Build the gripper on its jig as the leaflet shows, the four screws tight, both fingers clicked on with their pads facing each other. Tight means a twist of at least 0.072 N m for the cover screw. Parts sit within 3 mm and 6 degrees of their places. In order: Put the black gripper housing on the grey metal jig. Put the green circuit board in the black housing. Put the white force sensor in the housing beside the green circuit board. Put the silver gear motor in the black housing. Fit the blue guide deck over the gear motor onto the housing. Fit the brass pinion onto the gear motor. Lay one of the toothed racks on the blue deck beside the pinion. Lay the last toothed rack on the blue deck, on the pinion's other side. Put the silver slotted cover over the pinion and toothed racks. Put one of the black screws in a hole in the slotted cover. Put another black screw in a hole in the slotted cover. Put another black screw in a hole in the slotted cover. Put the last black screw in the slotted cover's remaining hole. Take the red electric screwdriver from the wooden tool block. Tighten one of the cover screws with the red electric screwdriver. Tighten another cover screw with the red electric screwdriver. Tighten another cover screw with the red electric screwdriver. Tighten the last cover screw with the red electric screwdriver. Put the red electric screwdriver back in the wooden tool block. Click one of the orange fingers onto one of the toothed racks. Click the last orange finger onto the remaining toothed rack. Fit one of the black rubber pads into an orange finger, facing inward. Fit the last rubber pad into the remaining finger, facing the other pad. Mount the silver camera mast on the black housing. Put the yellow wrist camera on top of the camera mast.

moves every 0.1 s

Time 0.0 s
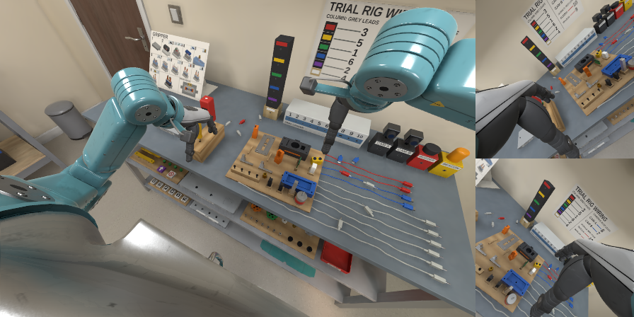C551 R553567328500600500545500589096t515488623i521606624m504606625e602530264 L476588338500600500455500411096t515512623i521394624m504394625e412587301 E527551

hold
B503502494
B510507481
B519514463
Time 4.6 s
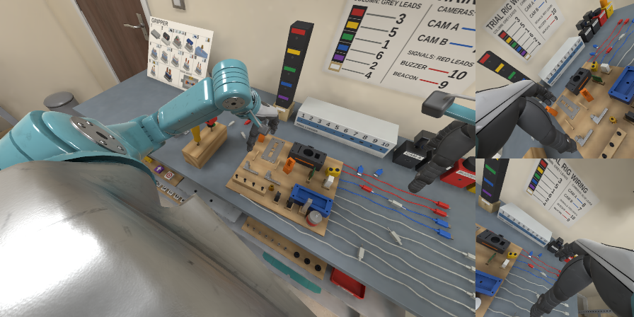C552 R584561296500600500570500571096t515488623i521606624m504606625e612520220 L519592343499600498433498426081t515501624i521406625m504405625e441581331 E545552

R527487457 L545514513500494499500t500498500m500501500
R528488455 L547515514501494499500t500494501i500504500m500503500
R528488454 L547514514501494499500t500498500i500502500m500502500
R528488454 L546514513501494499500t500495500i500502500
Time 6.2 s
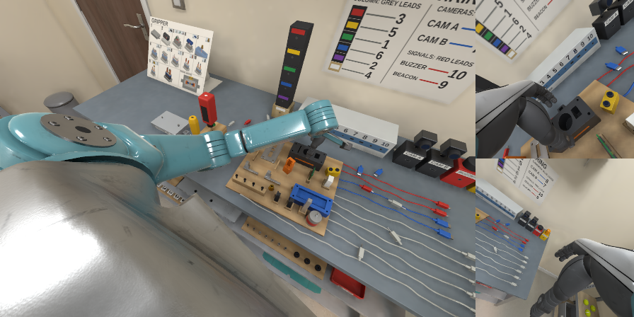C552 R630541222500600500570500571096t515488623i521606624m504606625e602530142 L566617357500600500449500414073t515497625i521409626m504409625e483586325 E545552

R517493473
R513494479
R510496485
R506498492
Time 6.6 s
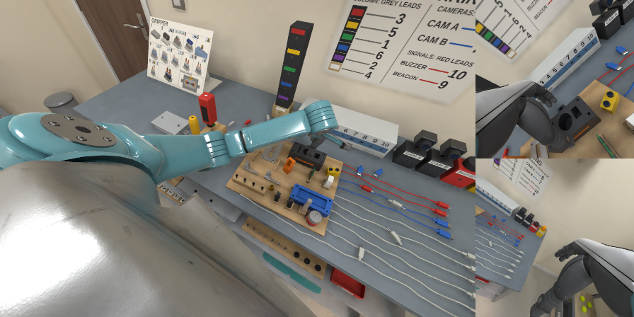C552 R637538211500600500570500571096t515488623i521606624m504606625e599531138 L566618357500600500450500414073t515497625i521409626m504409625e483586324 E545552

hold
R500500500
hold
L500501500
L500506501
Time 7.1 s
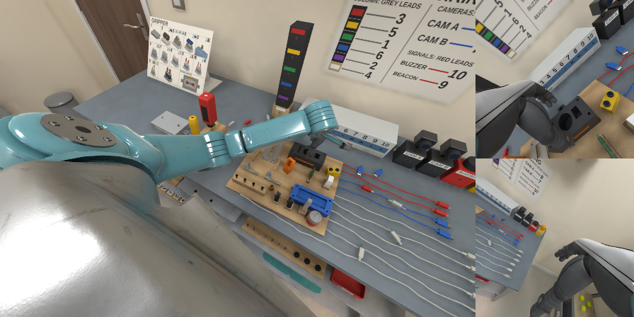C552 R638538210500600500570500571096t515488623i521606624m504606625e599531138 L566618357500600500450500414073t515497625i521409626m504409625e483586324 E545552

L500511501
L499514501
L499515501
L500513500
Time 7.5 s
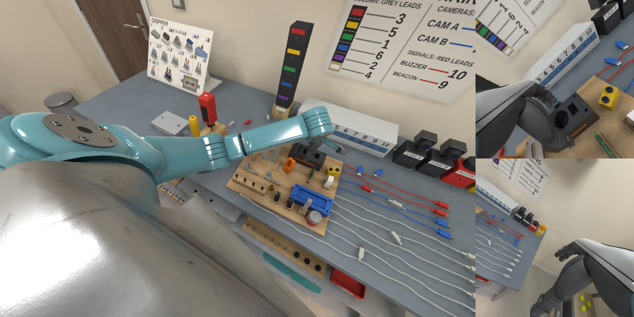C552 R638538210500600500570500571096t515488623i521606624m504606625e599531138 L566622357500600500450500414073t515497625i521409626m504409625e482587323 E545552

L500510500
L500505500
hold
hold
L500500500t500499500i500502500m500503500
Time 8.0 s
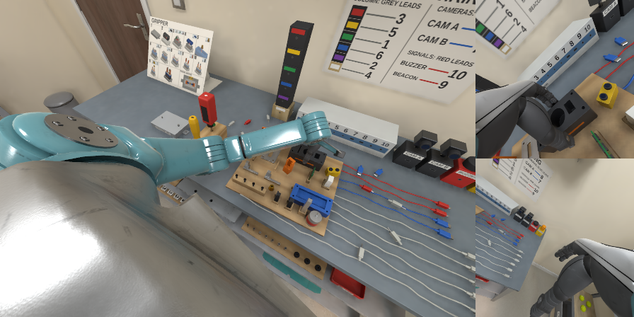C552 R638538210500600500570500571096t515488623i521606624m504606625e599531138 L566626357500600500450500414073t515497625i521409626m504409625e482588323 E545552

Lt500497500i500504500m500505500
Li500504500m500505500
Lt500497500i500504500m500505500
Lt500497500i500504500m500505500
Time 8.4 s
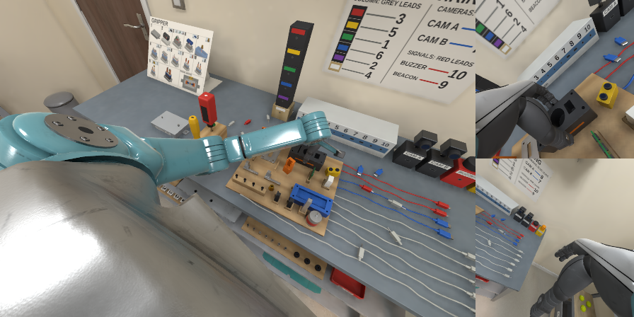C552 R638538210500600500570500571096t515488623i521606624m504606625e599531138 L566626357500600500450500414065t515494625i521414626m504415625e482588323 E545552

Lt500497500i500504500m500505500
Lt500497500i500505500m500505500
Lt500496500i500505500m500505500
Li500505500m500499500
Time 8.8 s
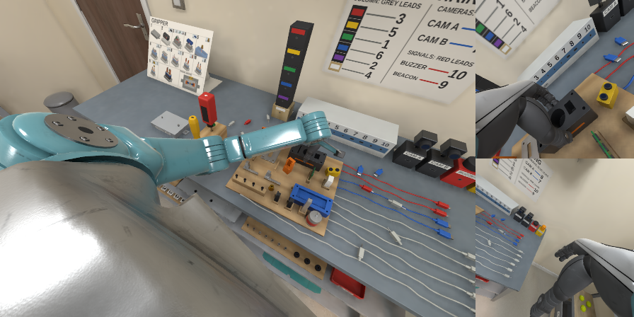C552 R638538210500600500570500571096t515488623i521606624m504606625e599531138 L566626357500600500450500414057t515491625i521419626m504420625e482588323 E545552

Lt500496500i500505500m500499500
Lt500496500i500503500m500503500
Lt501483498i500510498m500508498
Lt501472495i500518496m500511497
Lt502468494i499520496m500511497
Lt502467493i499522496m500513498
L500497500
L500493500
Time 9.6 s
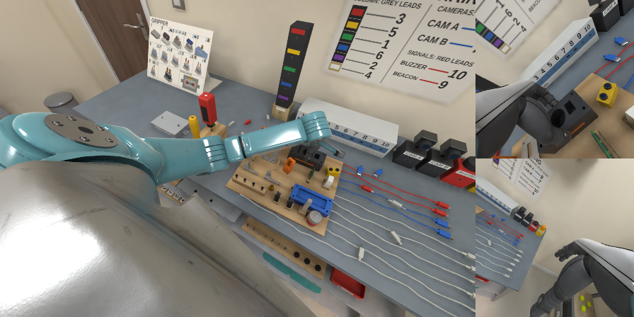C552 R638538210500600500570500571096t515488623i521606624m504606625e599531138 L565625357500600500450500414052t515488625i521422625m504421626e482588323 E545552

L500484500m500512497
L500475500
L499464501
L498455501
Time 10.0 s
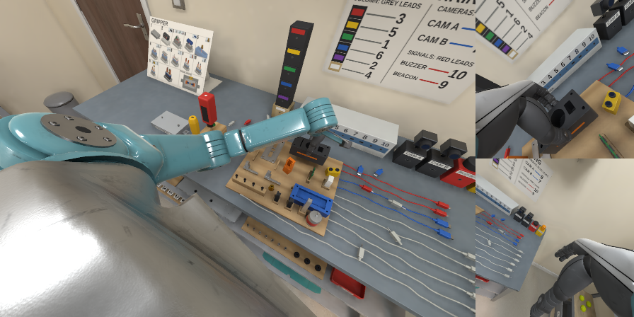C552 R638538210500600500570500571096t515488623i521606624m504606625e599531138 L565614358500600500450500414052t516488625i521422625m504422626e482586324 E545552

L497449501
L495446502
L492445503
L488445504
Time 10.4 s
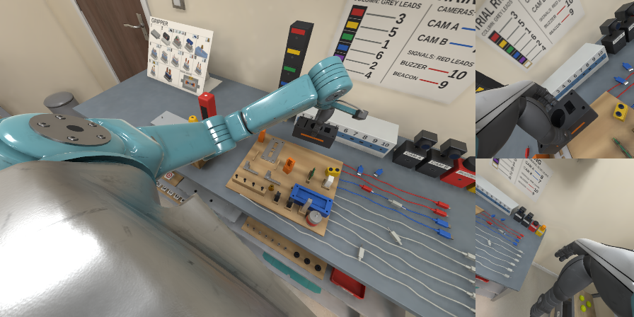C552 R638538210500600500570500571096t515488623i521606624m504606625e599531138 L562592358501600500450500414052t516488625i521422625m504422626e485579329 E545552

L483447506
L478450508
L470456511
L463463513
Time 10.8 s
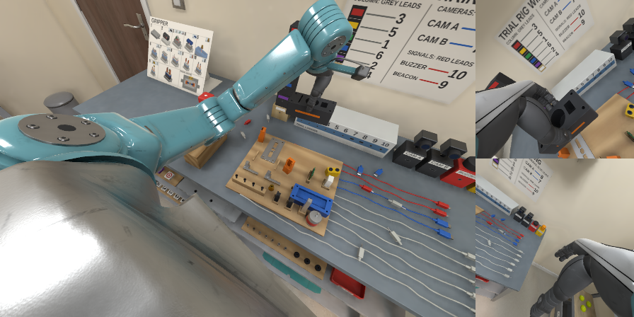C552 R638538210500600500570500571096t515488623i521606624m504606625e599531138 L552572362501600500449500414052t516488625i521422625m504422626e484571335 E545552

L456475516e468487518
L452485518e452485521
L449493519e440482520
L448497519e434479515
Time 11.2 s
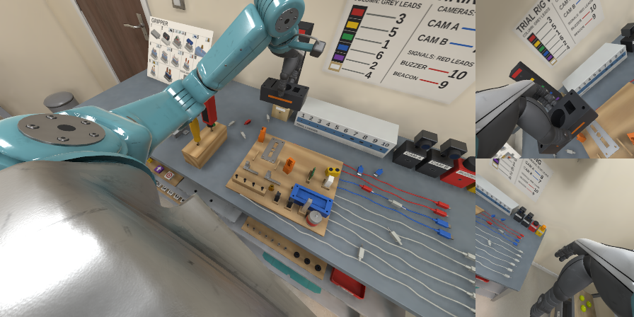C552 R638538210500600500570500571096t515488623i521606624m504606625e599531137 L534567369500600500449501414052t516488625i521422625m504422626e466565343 E545552

L448498518e435481507
L448498518500501500500e441486499
L449498518
L448499519
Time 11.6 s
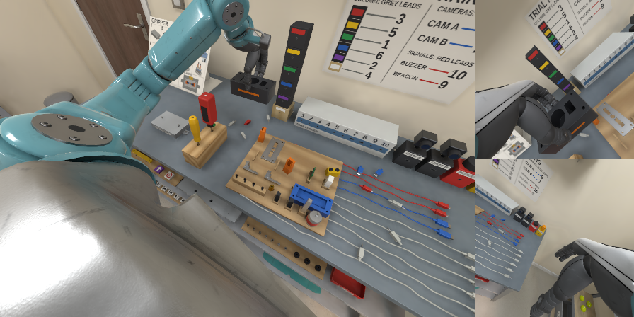C552 R638538210500600500570500571096t515488623i521606624m504606625e599531137 L509567377501600500449501414052t516488625i521422625m504422626e440559343 E545552

L448499519
L448498519t501467493
L448498519499500501500e456483481
L449498518500500501500e467494481
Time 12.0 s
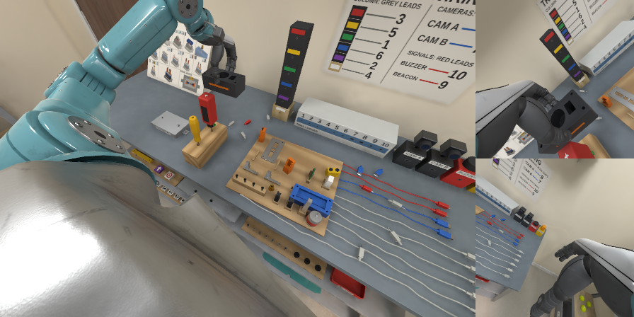C552 R638538210500600500570500571096t515488623i521606624m504606625e599531138 L487567385500600500448500414052t515489625i521422625m504422626e419552336 E545552

L449498518
L448497519
L447497519
L447498518500500501500
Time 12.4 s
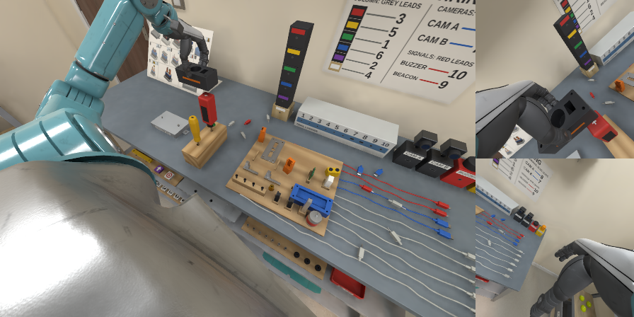C552 R638538210500600500570500571096t515488623i521606624m504606625e599531137 L468566392501600500448501415052t515489625i521422625m504422626e413558330 E545552

L448499518
L448501518
L449507518
L452515517
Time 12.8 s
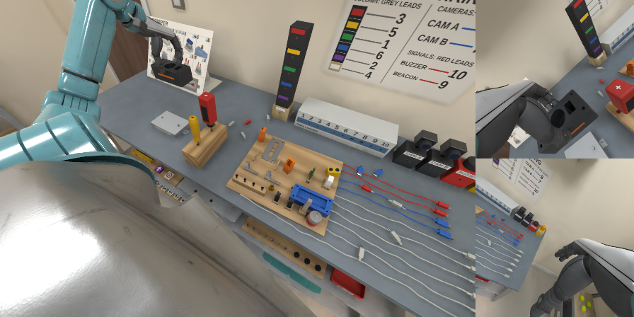C552 R638538210500600500570500571096t515488623i521606624m504606625e599531137 L444568401500600500448500415052t515489625i521422625m504422626e411561327 E545552

L458526515
L464536513e498512491
L472544510500500501500e499515490
L479549507e501517490
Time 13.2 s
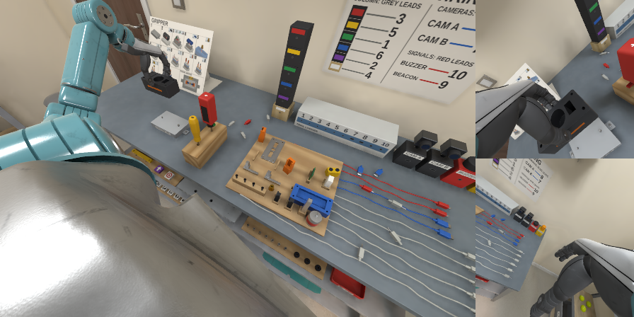C552 R638538210500600500570500571096t515488623i521606624m504606625e599531137 L431581405500600500448500415052t515489625i521422625m504422626e411566324 E545552

L486551505
L491550503500500500500
L495545501
L497539501
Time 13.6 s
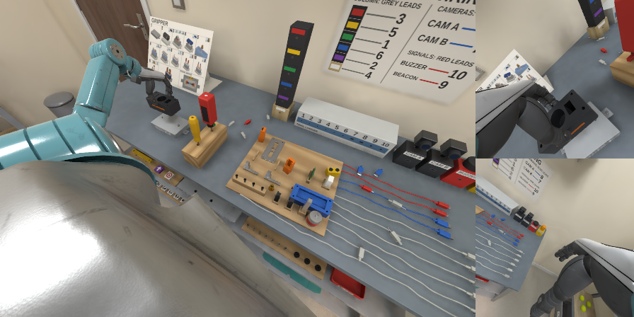C552 R638538210500600500570500571096t515488623i521606624m504606625e599531137 L426605407500600500448500415052t515489625i521422625m504422626e413574320 E545552

L498531501
L499525500
L500517500
L500511500
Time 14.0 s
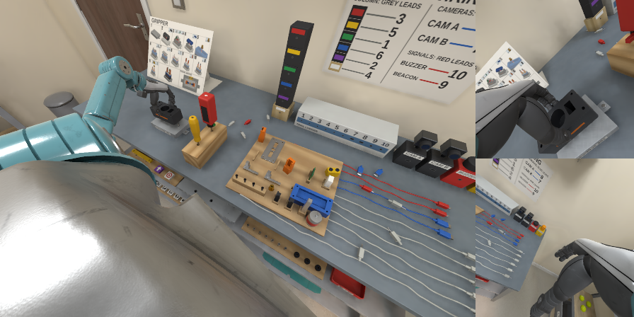C552 R638538210500600500570500571096t515488623i521606624m504606625e599531137 L425614407500600500448500415052t515489625i521422625m504422626e415578318 E545552

L500505500
L500502500
hold
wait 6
L500498499
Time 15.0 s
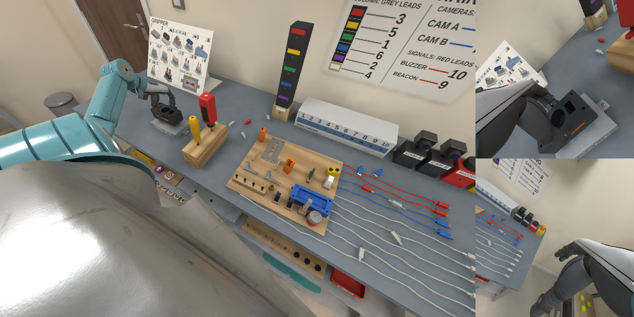C552 R638538210500600500570500571096t515488623i521606624m504606625e599531137 L425616407500600500448500415052t515489625i521422625m504422626e415578318 E545552

hold
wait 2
L501500499500501500500
L501501499
L501503500500501501500
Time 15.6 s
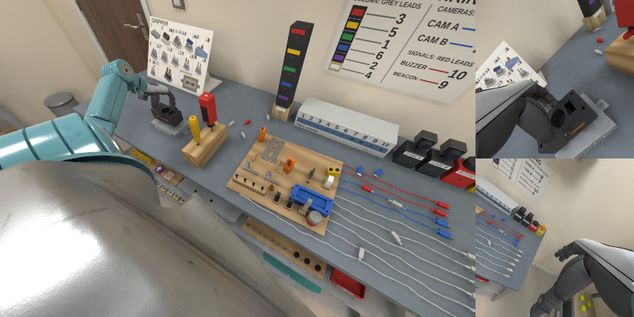C552 R638538210500600500570500571096t515488623i521606624m504606625e599531137 L425617407500600500447500415052t515489625i521422625m504422626e415578318 E545552

L501503500
L501503500
L501503499500501501500
L500503499
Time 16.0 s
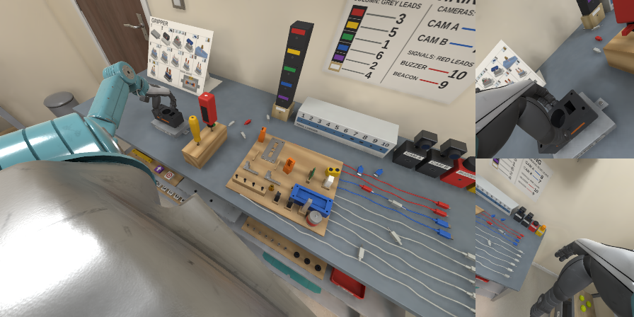C552 R638538210500600500570500571096t515488623i521606624m504606625e599531137 L426619407499600500446499416052t515489625i521422625m504422626e415579318 E545552

L500502500
L500502500
L500501500
L500501500
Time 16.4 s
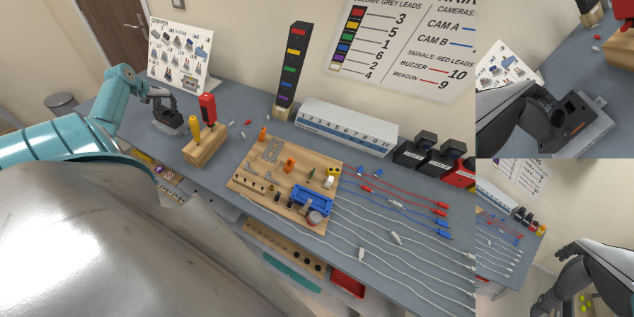C552 R638538210500600500570500571096t515488623i521606624m504606625e599531137 L426620407498600500446499416052t515488625i521422625m504422626e416579318 E545552

L500502500
L500503500
L500499500
hold
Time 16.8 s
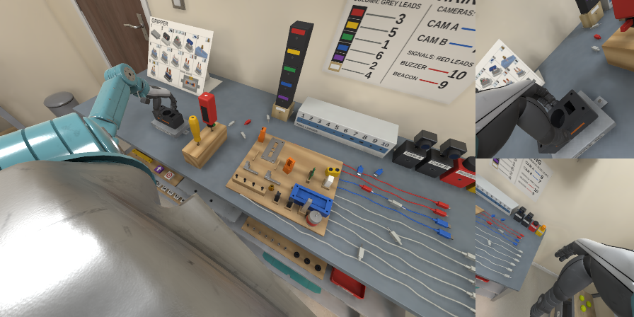C552 R638538210500600500570500571096t515488623i521606624m504606625e599531138 L426620407498600500446499416052t514488625i521422625m504421626e416579318 E545552

hold
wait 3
L501499499
L501498499501499501500
L501498500502498501500
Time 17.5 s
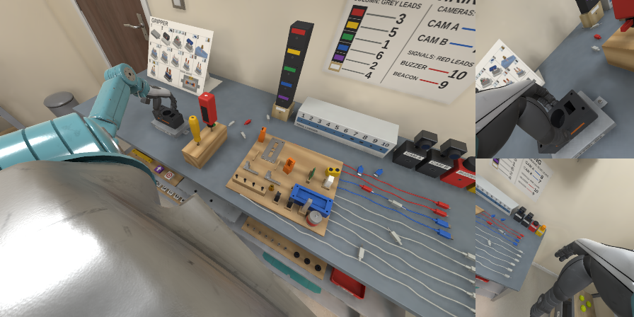C552 R638538210500600500570500571096t515488623i521606624m504606625e599531137 L426620407498600500446499416052t514488625i520422625m504421626e416579318 E545552

L501499500m501513497
L501499500
L500500500
L500501500
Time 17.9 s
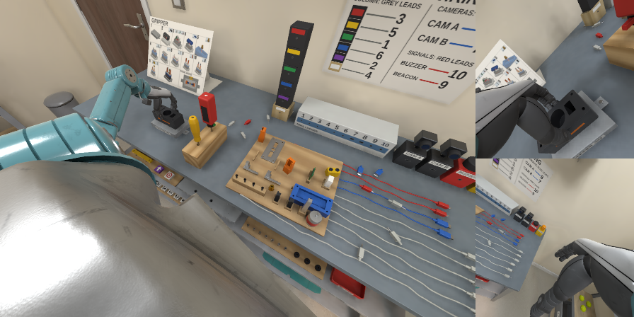C552 R638538210500600500570500571096t515488623i521606624m504606625e599531138 L426620407497600502447500415052t514488625i521422625m504421626e416580317 E545552

L501503500
L501503500
L500502500
L500501499
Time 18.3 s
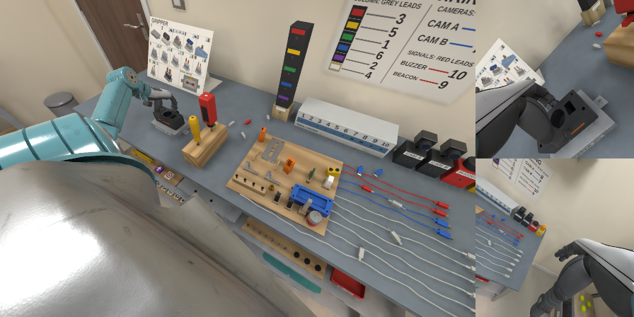C552 R638538210500600500570500571096t515488623i521606624m504606625e599531138 L426622407497600502447500415052t514489625i521422625m504421626e416580317 E545552

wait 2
L501501500t502476496i500515497m500509497
Lt501493500i500504500m500503500
Lt500501500i500499500m500499500
L500501499t500501500i500498500m500498500
Lt500501500i500498500m500498500
Lt500501500i500498500m500497500
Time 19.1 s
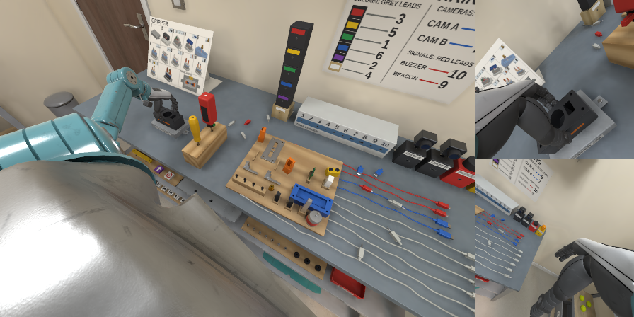C552 R638538210500600500570500571096t515488623i521606624m504606625e599531138 L426622407497600502447500415057t514491625i521420625m504419626e416580317 E545552

Lt501505500i500494500m500494500
Li500493500m500493500
Lt501503500
Lt501500500
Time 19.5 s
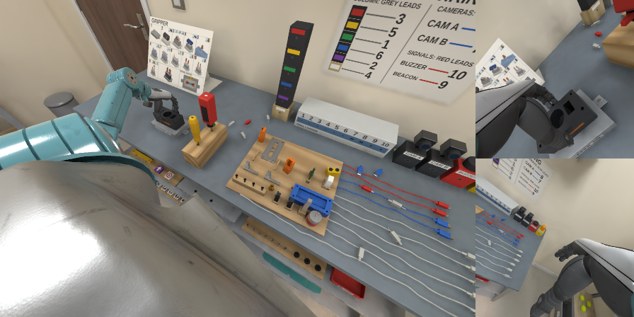C552 R638538210500600500570500571096t515488623i521606624m504606625e599531138 L426622407497600502447500415068t515495625i521413625m504413626e416580317 E545552

L500499500t500499500
L500496500
L500493500
L500491500
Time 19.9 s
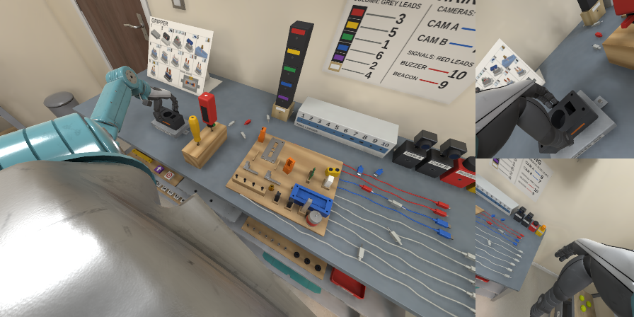C552 R638538210500600500570500571096t515488623i521606624m504606625e599531138 L426621407497600502447500415068t515495625i521412625m504412626e416580317 E545552

L500492500
L500494500
hold
L500499501
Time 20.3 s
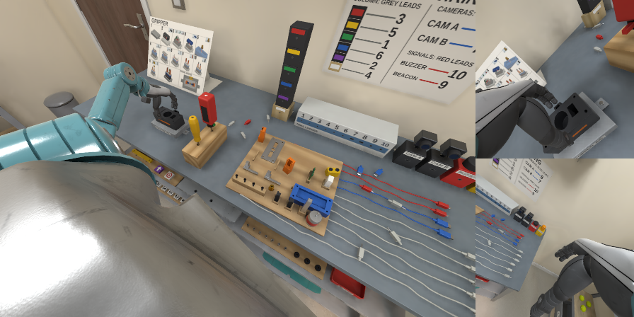C552 R638538210500600500570500571096t515488623i521606624m504606625e599531138 L426618407497600502447500415068t515495625i521412625m504412626e415579317 E545552

hold
hold
hold
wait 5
L501490500500502500500t500498500i500503500m500503500
